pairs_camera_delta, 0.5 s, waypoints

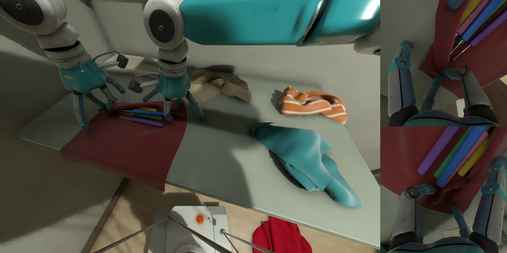R -47 -49 384, -7 60 80, 31 -75 59, 46, tips 0 -30 123, 95 0 109, 0 29 122, -91 0 113. L -236 -55 357, 0 61 79, 96 21 -16, 0, tips 0 7 121, 75 0 122, 0 -4 119, -76 0 122. Base. Head 0 52. Camera 1054, 0 -61 -79

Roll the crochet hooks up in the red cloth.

R: position x=-1 y=+4 z=-1 rotation rx=+0.0 ry=+0.1 rz=+0.0 grip=+2 thumb thumb_x=+0 thumb_y=-4 thumb_z=+1 index index_x=+1 index_y=+0 index_z=-1 middle middle_x=+0 middle_y=-3 middle_z=+1 ring ring_x=-5 ring_y=+0 ring_z=-5 | L: position x=+0 y=+0 z=+0 thumb thumb_x=+0 thumb_y=-21 thumb_z=-17 index index_x=+0 index_y=+0 index_z=+0 middle middle_x=+0 middle_y=+28 middle_z=-28 ring ring_x=+0 ring_y=+0 ring_z=+0 | head pan=-0.1 tilt=+0.0
